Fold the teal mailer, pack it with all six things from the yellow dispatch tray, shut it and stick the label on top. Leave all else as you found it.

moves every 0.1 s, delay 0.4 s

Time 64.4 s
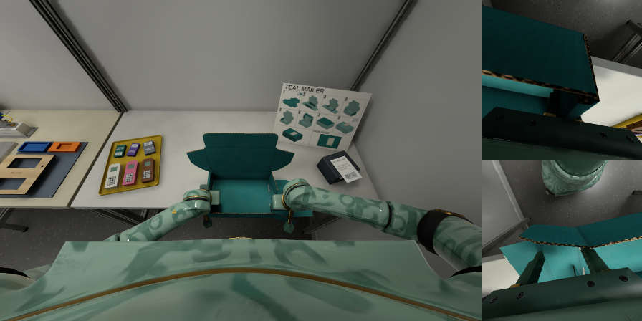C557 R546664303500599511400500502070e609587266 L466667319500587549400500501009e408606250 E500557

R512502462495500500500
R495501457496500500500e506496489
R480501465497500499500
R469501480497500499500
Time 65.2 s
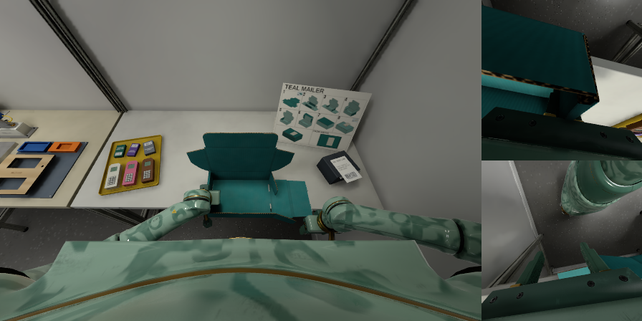C557 R562665280500600495400500502070e619579256 L466667319500587549400499501009e408606250 E500557

R506502530
R503500532
R495500531
R487500529
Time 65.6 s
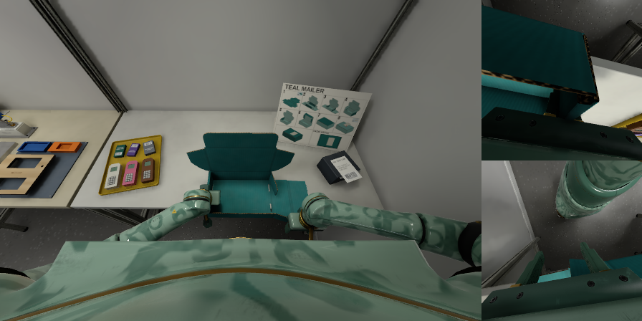C557 R553666286500600492400500502070e613585263 L466667319500587549400500501009e409606250 E500557

R479500523
R473499518
R470499510
R469499502
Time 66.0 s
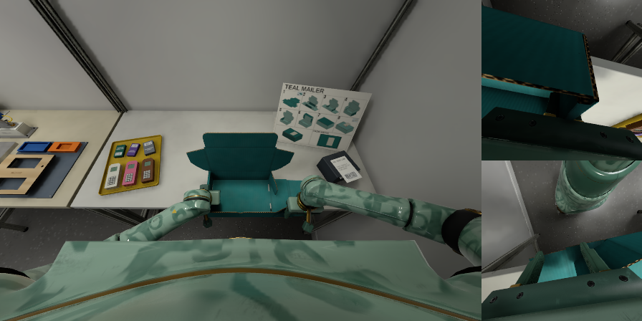C557 R552666300500600491400500502069e608586270 L466667319500587549400499501009e409606250 E500557

R470499493
R473500486
R481500483
R490500486
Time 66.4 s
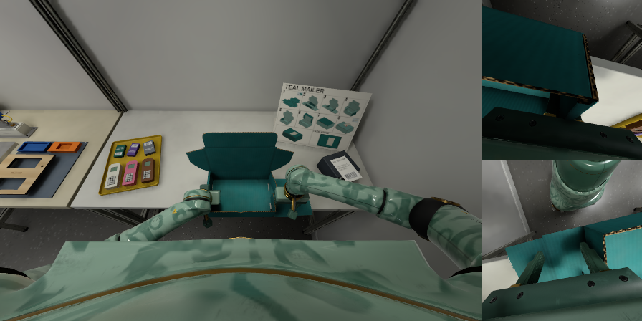C557 R540666306500600491400500502069e598590276 L466667319500587549400499501009e409606250 E500557

R504499499503500500500
R516499511507500500500
R529499516509500500500
R536499514510500500500
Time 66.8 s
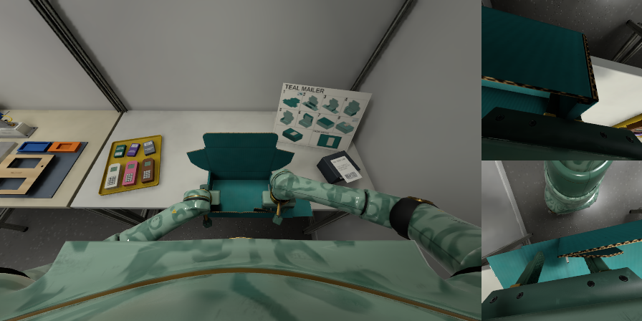C557 R531666300500600492400500502069e594593275 L466667319500587549400499502009e408606250 E500557

R537498504511500500500
R535497493512503501500
R526498486512512503500
R516500482510521505500
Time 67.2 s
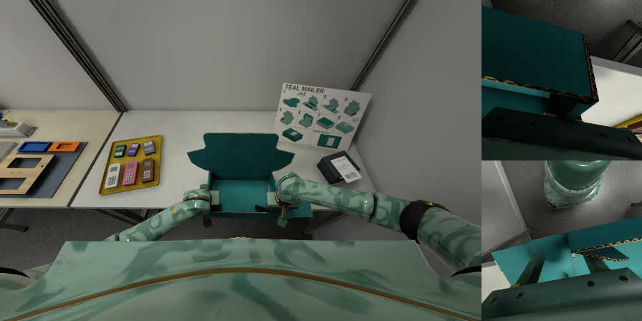C557 R540666305500600503400500502070e603590271 L466667319501587548400500502009e408606250 E500557

R510500480509526507500
R507500481509528508500e510498473
R505501482508528509500e506499475
R503502482508528509500e503502473
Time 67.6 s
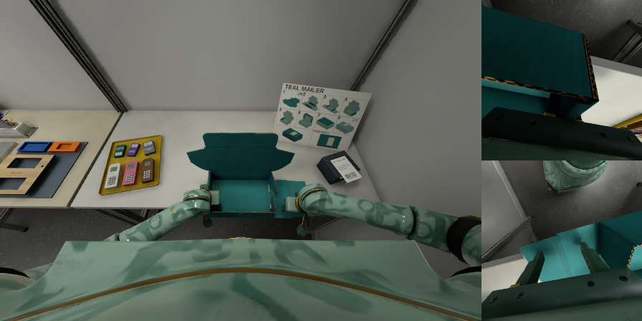C557 R553665301499598520401496515070e614585258 L466667319500587548400499502009e408606250 E500557

R500503484510527511500
R497504487511527513500
R495506489512526515500e492509460
R493507491514525516500e484512449
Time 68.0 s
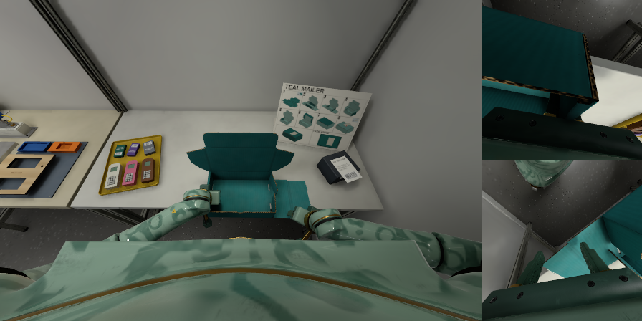C557 R556665292499594533417480553070e617585246 L466667319500587549400499502009e408606250 E500557

R493507491514524516500e476512442
R492506492514524516500e463512434
R493506493514524515500e442510421
R496505492513522513500e424505421
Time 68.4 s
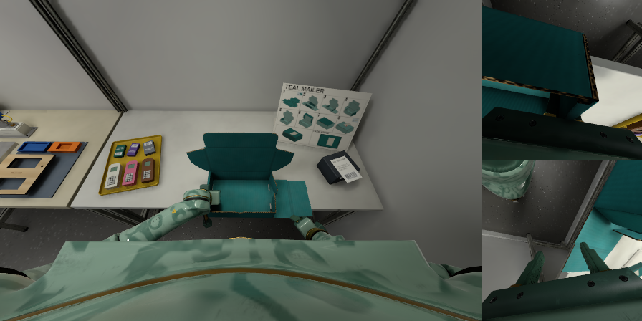C557 R555668287497586551451454574070e613588228 L466667319500587548400499502009e408606250 E500557

R500505492508514508500e442499448
hold
hold
R500500501
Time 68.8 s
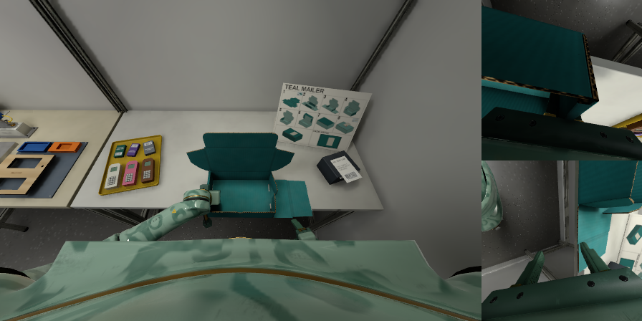C557 R551671284499573568492432573070e590593197 L466667319500587549400499502009e408606250 E500557

L500504501501500500509
Re483500491
Re468499483
Re463498483
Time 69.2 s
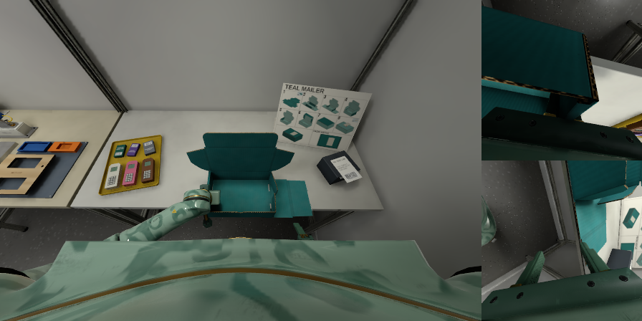C557 R552672282501570572501428570070e584592192 L466667319500587549400499501009e408606250 E500557

R500500501e464498487 L500504501502500500509
R501500501e468498491
R501500501500501499500e470498493
Re474498496
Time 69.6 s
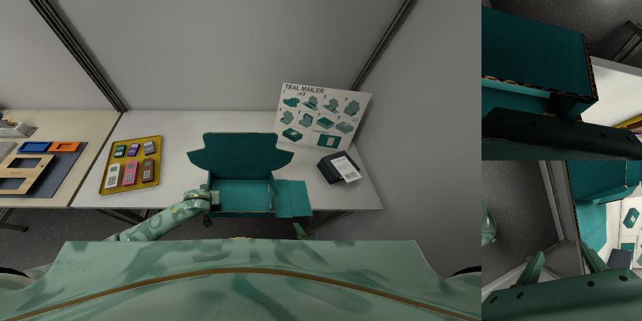C557 R551671282501570572501428570070e573591187 L466667319500588548400499501009e409606250 E500557

Re477498497
Re479498498
R500506503503500501500
R500517508508501502500 L499506501
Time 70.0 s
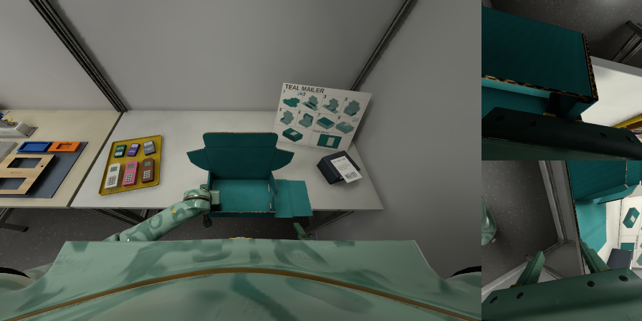C557 R552671282502570572501428570070e561591184 L466667319500588548400499501010e408606250 E500557

R500523514511502503500 L500507501
R498523516510502504500 L499508501
R498519519508501503500
R499514524505501502500
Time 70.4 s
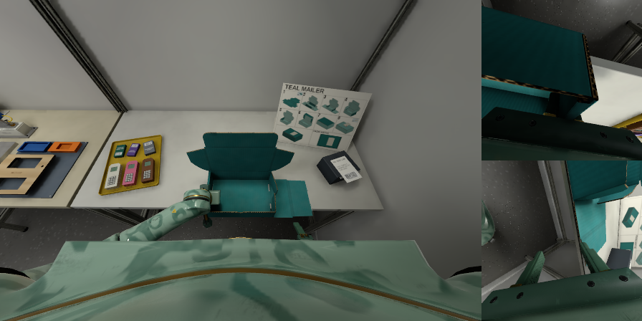C557 R552674283501567574503426567070e553592186 L466667319500588548400500501010e409606250 E500557

R499507524503501502500
R498499519502502502500e503507511
R497490512501502502500e503501501
R496483505500501502500e501496492 L500508501
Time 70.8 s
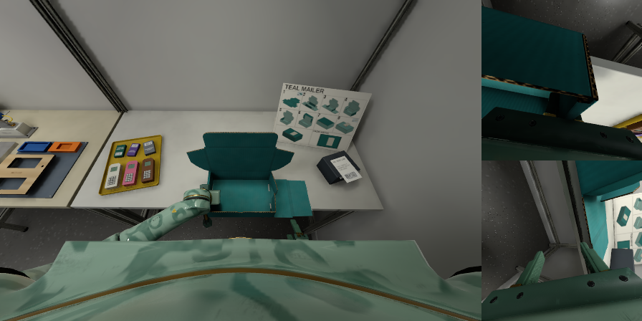C557 R551683291500555583508417555070e548600197 L466667320500588548400500501010e408606250 E500557

R494479502500500502500
R492479502500500503500
R490480502499499504500 L501508501502501501509
R487481502498498504500
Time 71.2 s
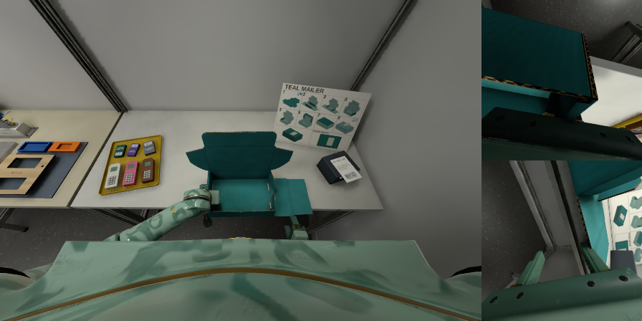C557 R551681298501553585512416552069e549601198 L466667320500588548400499500010e408606250 E500557

R485481503497498505500 L502508500502500502509
R484482503494497506500
R482482503490496506500 L503508500501499502509
R481482504486496506500 L504508500501499502509
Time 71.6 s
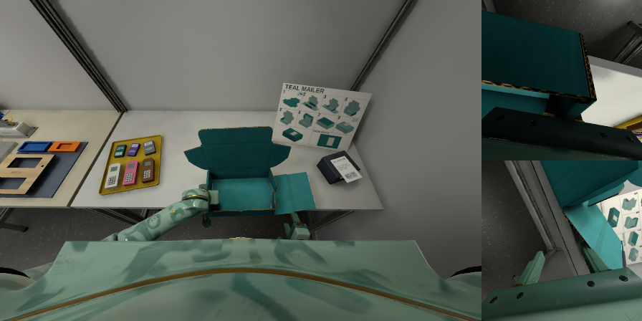C557 R548673298498554584517417553069e551598194 L466667320502588548400501502011e407606250 E500557

R481481505485495506500e520505508 L505508500502498503509
R482481507487493507500e524508513 L505507500502499504509
R483479507491492506500 L506507499501499504509
R486477506495493503500 L507507499501499504509
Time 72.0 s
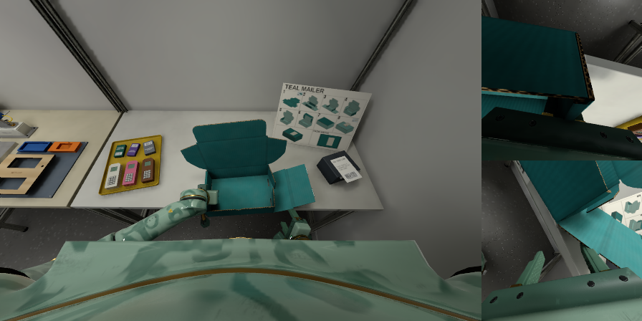C557 R542666298490563577524426563070e557597192 L465667320503588548400502503014e406605250 E500557

R487476504497494501500 L506506499502499504509
R487476502 L506506499502499505509
R494481501 L502506499502500504509
R497490500 L500506500501499504509
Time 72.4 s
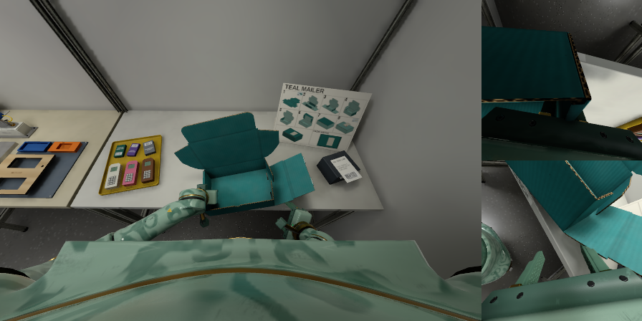C557 R538657300479573565527440576070e564600196 L464667320504588548400503503020e405605250 E500557

R498496500 L500506500
L500506500501498504509
hold
L500500500500500500509
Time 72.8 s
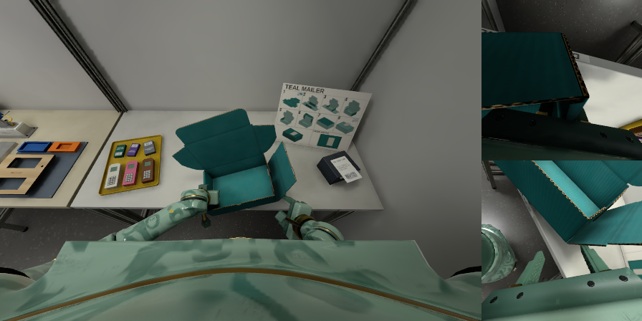C557 R535649301477575562524442578070e562600196 L466667320504587548400503503024e407605250 E500557

hold
hold
hold
L500500500500500500500
